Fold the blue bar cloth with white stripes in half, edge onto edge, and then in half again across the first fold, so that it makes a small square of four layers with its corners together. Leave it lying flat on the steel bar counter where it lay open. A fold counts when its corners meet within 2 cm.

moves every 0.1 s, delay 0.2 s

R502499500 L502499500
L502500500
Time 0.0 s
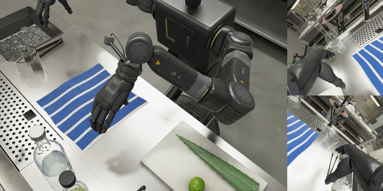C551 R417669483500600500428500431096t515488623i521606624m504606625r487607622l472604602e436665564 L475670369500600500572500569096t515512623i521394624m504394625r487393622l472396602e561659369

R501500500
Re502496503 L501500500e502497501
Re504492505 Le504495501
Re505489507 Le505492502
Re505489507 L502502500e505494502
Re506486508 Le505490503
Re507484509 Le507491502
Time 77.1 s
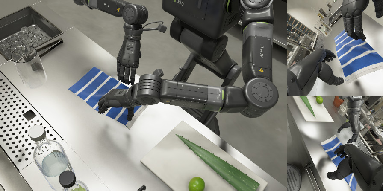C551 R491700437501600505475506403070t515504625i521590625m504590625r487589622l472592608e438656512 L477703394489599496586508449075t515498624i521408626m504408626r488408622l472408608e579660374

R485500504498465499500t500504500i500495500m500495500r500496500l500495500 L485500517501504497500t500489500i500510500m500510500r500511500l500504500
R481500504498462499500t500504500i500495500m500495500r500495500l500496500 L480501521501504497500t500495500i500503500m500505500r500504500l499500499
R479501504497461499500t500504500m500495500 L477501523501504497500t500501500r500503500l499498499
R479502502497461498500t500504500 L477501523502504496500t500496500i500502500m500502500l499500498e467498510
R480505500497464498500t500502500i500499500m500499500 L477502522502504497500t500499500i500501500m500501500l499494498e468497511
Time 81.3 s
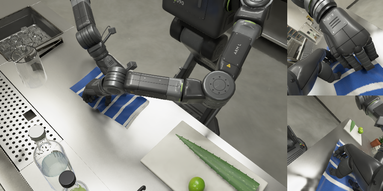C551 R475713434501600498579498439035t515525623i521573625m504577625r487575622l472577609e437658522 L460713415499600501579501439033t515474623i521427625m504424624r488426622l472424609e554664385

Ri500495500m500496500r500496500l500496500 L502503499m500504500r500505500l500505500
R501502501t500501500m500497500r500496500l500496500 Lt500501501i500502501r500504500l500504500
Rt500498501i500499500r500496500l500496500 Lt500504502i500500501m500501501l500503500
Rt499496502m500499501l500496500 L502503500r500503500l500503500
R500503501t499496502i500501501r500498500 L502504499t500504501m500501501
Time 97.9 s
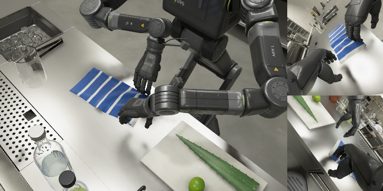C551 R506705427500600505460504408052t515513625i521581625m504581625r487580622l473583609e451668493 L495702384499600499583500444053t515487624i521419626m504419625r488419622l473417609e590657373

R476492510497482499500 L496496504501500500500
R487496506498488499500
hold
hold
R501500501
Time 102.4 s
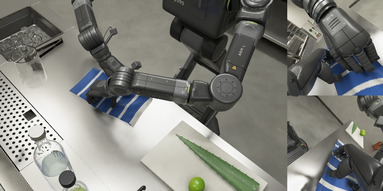C551 R478713434501600499582499443053t516513625i521580625m504581625r487580622l473583609e438661520 L464713414499600501583501444053t515487624i521420626m504420625r488419622l473417609e559665383

R504502499t500509500i500496500m500498500r500495500 L505503498t501491500i500505500m500502500
R504503498t501515498i500494499m500497499r500496500l500497500 L505504497t501485498i500507499m500504499r500504500l500504500
R505503498t501516498i499493499m500496499l500498500 L505504497t501485498i500508499m500505499r500503500l500503500
R504502499t501513498i499493499m500495499r500496500l500496500 L504503498t501488498i500507499m500505500r500504500l500504500
R504502499t500508499i500494500m500495500r500496500l500495500 L505502499t501492499i500506499m500505500r500504500l500505500
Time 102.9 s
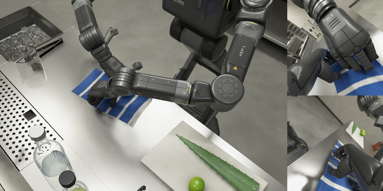C551 R479713433501600499582499443034t516525623i521573625m504576624r487574622l472576609e438661519 L465713413498600501583502444034t515474623i521427625m504424624r488426622l472424609e560665382

R503502499t500506499i500494499m500495500r500495500l500495500 L505503499t500494499i500506499m500505500r500505500l500505500
R503502499t500505499i500495499m500496500r500495500l500495500 L505503499t500495499i500505499m500504500r500505500l500504500
R503502500i500496499m500496500r500496500l500496500 L504503498t500496499i500504500m500503500r500504500l500503500
R503502500t500503500i500496500r500497500l500497500 L504502498t500497500i500504500m500503501r500503500l500503500
R503502499t500503500m500497500r500497500l500497500 L504503498t500497500r500503500l500503500
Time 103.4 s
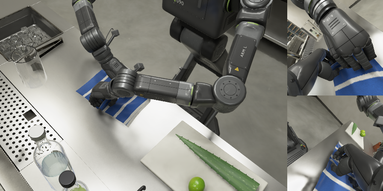C551 R480714432501600499582498443016t516535621i521565623m504568624r487567622l472569609e439662518 L466714412498600501583502444016t516465621i521435624m504432624r488433622l472431609e561665382

R503503499i500497501 L505503498t500497500i500503500m500502501r500503500l500503500
R503503499t500503500i500497500m500498501r500497500l500497500 L505503498t500497500i500503500m500502501r500503500l500503500
R503503499i500497500m500498501r500497500l500497500 L505504498t500497500i500503500m500502501r500503500l500503500
R503503499t500503500m500498501r500497500l500497500 L504504498t500497499i499503499m500502500r500503500l500503500
R504503499t500503499i500498500m500498500r500497500l500497500 L505504498t500497499i499503500m500502500r500503500l500503500
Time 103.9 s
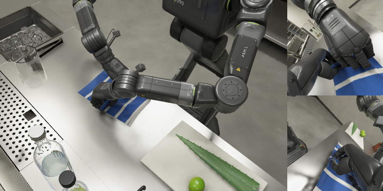C551 R481714431501600498582498443007t516539621i521559623m504563624r487562622l472564609e439662517 L467714411498600501583503444007t516460621i521440624m504437624r488438622l472436609e563665381

R504503499t500503499i500498500m500498500r500497500l500497500 L505503498t500497499i500503500
R504503499t500503499i500498500 L505503498m500501501
L505504498t500497500i500502500m500501501r500501500l500502500
R502503500t500504499m500500501r500499500l500499500 Lm500502500r500502500
Ri500498500r500499500 Lt500496499i500503499
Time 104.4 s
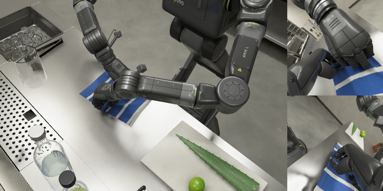C551 R483714430501600499582498443002t516540621i521556623m504560623r487559622l472560609e439662516 L468714411498600501583503444003t516459621i521442624m504439624r488441622l472439609e564665381

Rm500499501r500499500l500499500 L503504499t501495498i500504499m500502500r500502500l500502500
Rt500505499r500499500l500499500
R501503501i500498500r500498500l500499500
Ri500497500m500499500l500498500
R501503501t501506498
Rt501507498i500496499m500498500r500499500 Lr500501500
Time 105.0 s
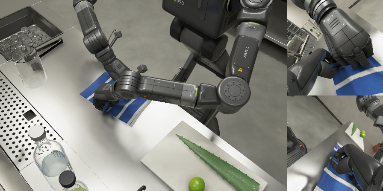C551 R483714430501600498582498443002t516541622i521556624m504558624r487556622l472559609e439662516 L468714410498600501583503444002t516458621i521442624m504441624r488444622l472442609e564665381

R501501501500500499500r500499500l501499500 L503501499499500498500
R500496500499500498500 L505497500498500497500
R500489500498500496500r500499500l500499500 L505489500497500496500i500505499
R501480499497500495500t500507498i500495499r500499500l500499500 L505480500496500495500
R504473498496500494500 L505471498495500493500m500502500l501501500
R508467495494500492500t500508497m500498499r500499500l500499500 L507466496494501491500t500494499
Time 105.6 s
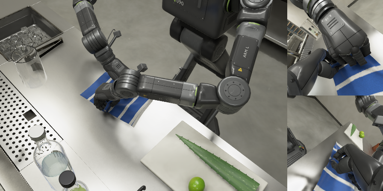C551 R483712430504600497582495443001t516541622i521556624m504558624r487555622l473557609e439663517 L469713410501600499583499444002t516458621i521443624m504441624r488444622l472442609e564664380

R511464491493500490500i499494498m500497499r500498500l500499500 L510462492493501490500
R515462487493500489500l500499500 L514461488493500489500i499505498r500501500l500501500
R519463484493500488500e502499490 L518461485492500488500t500493497i499506498m500503499r500502500l500502500
R522464482493500488500i500494498 L521462482492500488500
R521468482493500489500 L521466482493500489500
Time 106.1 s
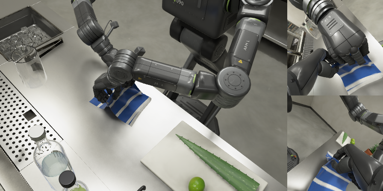C551 R487697426518598488580478445001t516541622i520556625m504557624r487553622l472555609e439662517 L474697406515598489581482445001t516458622i521442625m504442624r488445622l473443609e560652378

R519473484494500491500 L519472484494500490500t501493498e499475498
R516480487495500493500 L515479487495500492500
R512486491496500494500 L512485490496500494500
R507492495 L508491494498500496500i500507498
R504496498
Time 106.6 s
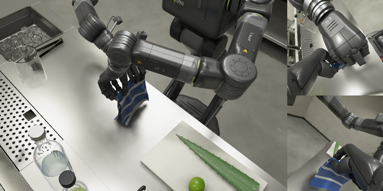C551 R497682417534591477575459448000t516541622i521556625m504557624r487552622l472555609e441663510 L484681397532592478576461448001t516458622i520442625m504443624r488446622l473445609e559639377

R502498500499500500500
Lr500501500
hold
hold
hold
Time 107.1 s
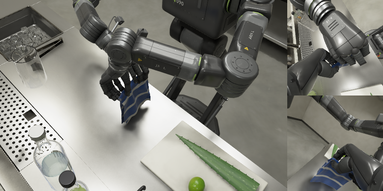C551 R498681416536590476574456449000t516541622i521556625m504557624r487552622l472555609e441664510 L485680396534591477575459448001t516458623i521443625m504443624r488447622l473445609e559638377

hold
L500499502
hold
Lt501492497
hold
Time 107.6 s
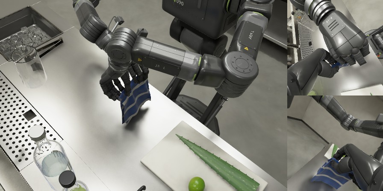C551 R498681416536590475574456449000t516541622i521556625m504557624r487552622l472555609e441664510 L485680396534591477575459448001t516458623i521443625m504443624r488447622l473445609e559638377

hold
hold
hold
hold
hold
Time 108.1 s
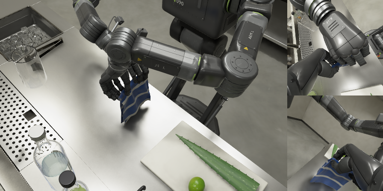C551 R498681416536590475574456449000t516541622i521556625m504557624r487552622l472555609e441664510 L485680396534591477575459448001t516458622i521443625m504443624r488447622l473445609e559638377

hold
hold
hold
hold
hold
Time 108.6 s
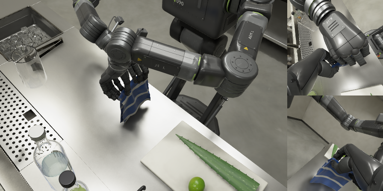C551 R498681416536590475574456449000t516541622i521556625m504557624r487552622l472555609e441664510 L485680396534591477575459448001t516458622i521443625m504443624r488447622l473445609e559638377

hold
hold
hold
hold
R494500504 L495500505
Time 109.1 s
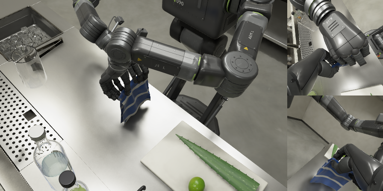C551 R498681416536590475574456449000t516541622i521556625m504557624r487552622l472555609e441664510 L485680396534591477575459448001t516458622i521443625m504443624r488447622l473445609e559638377

R487501509 L487502510
R477503516 L477504516
R471505521e495501524 L471505520
R466508524e495501528 L466508524
R463511525e496502529 L464511526499500501500
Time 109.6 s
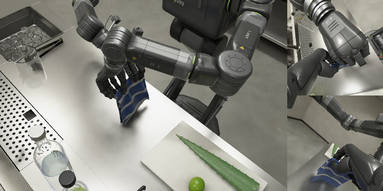C551 R494681418536590475574456449000t516541622i521556625m504557624r487552622l472555609e440664514 L480681399534591477575459448001t516458622i521443625m504443624r488447622l473445609e554638379

R463516526e497505528 L464516526
R465519525e499506526 L465520525
R467524523e501507523 L467525523
R469527521e503509520 L469527521
R472531519e503509517 L472532519
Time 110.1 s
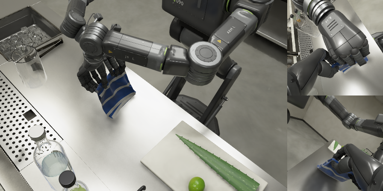C551 R477688430536590475574456449000t516541622i521556625m504557624r487552622l472555609e439666528 L463688411534591476575458449001t516458622i521443625m504443624r488447622l473445609e538641390

R475533518e504510513 L475533518
R479531515e504508510 L479532515
R483527512e504507506 L484527512
R489520508e502505503 L489520508
R493514506 L494514505
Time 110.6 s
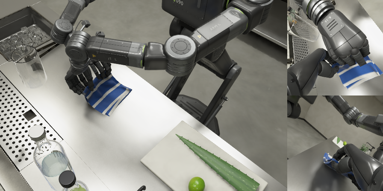C551 R463703440536590475574456449000t516541622i521556625m504557624r487552622l472555609e441670536 L449703421534591476575458449001t516458622i521443625m504443624r488447622l473445609e526647405

R497507503 L497507503
hold
hold
hold
hold
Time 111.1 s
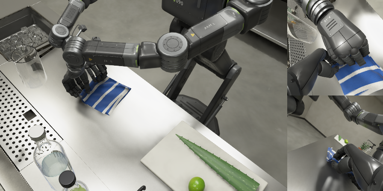C551 R459709443536590475574456449000t516541622i521556625m504557624r487552622l472555609e441672537 L445709423534591476575459449001t516458622i521443625m504443624r488447622l473445609e523650411

hold
R502498500 L502499499
L502498499
hold
L502498500
R502499500
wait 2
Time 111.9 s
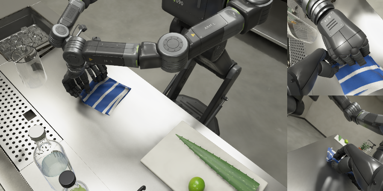C551 R459709442536590475574456449000t516541622i521556625m504557624r487552622l472555609e441672537 L446709423534591476575459449001t516458622i521443625m504443624r488447622l473445609e523650411

R501499500t500501499i500500499m500502500r500506500l499505501 Lt500499499i500501499m500498500r500494501l499495500
Rt500488502i500510500m500511501r500511500l499514501 L501499501t499512501i500491500m500489501r500485501l499490501
R500499501t499479502i500517500m500514500r500521500l500515500 L500499501t499521502i500484501m500486501r500481500l500485500
R499498501t499480502i500516501m500514501r500516500l501514499 L499499502t499520502i500485501m500487501r500489499l500485500
R498498502l501509499 L498498502t500512501r500492499l500489499
R496496503r500503500l500506500 L497496503l500494499
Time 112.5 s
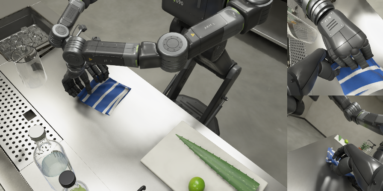C551 R459709443536590475574456449033t515524624i521571625m504571625r487572622l472571610e441672538 L445709423534591476575459449033t515476624i521428626m504429625r488430622l472429610e522650411

R494494505l500503500 L495493504
R492490506 L493490506501500501500
R492483506503500505500 L492483507504500505500
R492476506507500510500t500498500i500502500m500502500r500503500l500502500 L492476507507500510500t500501500i500498500m500498500r500498500l500498500
R496472504510500514500t500494500i500506500m500506500r500507500l500506500 L496472503509500514500t500506500i500494500m500494500r500494500l500494500e516494472
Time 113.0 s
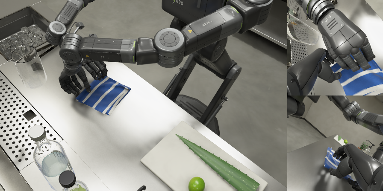C551 R455706445535591476575458449041t515519624i521574626m504575626r487574622l472577609e440670539 L441706426532592478576461448040t515481625i521426626m504426625r488426622l472423609e520648415

R500473501510501515500 L500473500510500515500r500494500e521497468
R505479498508507512500 L507480496506500512500e521498470
R508486496506514508500 L513487493503500507500
R513493495505518505500 L520493488500499503500
R517495492504519504500 L525496482500499502500
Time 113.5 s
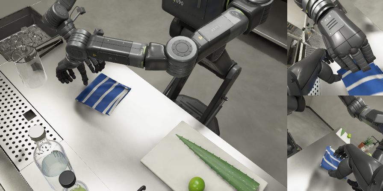C551 R454696446516598488578480440052t514513624i521580626m504580626r487581622l472583609e437661538 L441696426514598489581482444051t515486625i521420626m504420625r487419622l472418609e527647403

R522498489504519504500 L529500478499499502500
R524499487503519504500e498492497 L532501475499500503500
R525501487503519504500 L532502475500500503500
R524503488503519504500 L532504475500500503500
R523505488503520504500 L531506477500499502500e534504479
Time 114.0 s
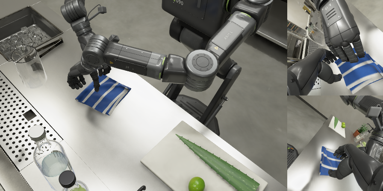C551 R462695441505600492556490418052t514513624i521580626m504581626r487581622l472583609e436657540 L452696417509599488582485445052t515487625i521420626m504420625r487419622l472418609e540648390

R522507489504520504500 L531507477499499502500
R521509489504520504500 L531509476499499502500
R520511489504519504500 L530511477499500502500
R517513490503519504500 L527512479500500502500
R515514492503519504500 L524513482500500503500
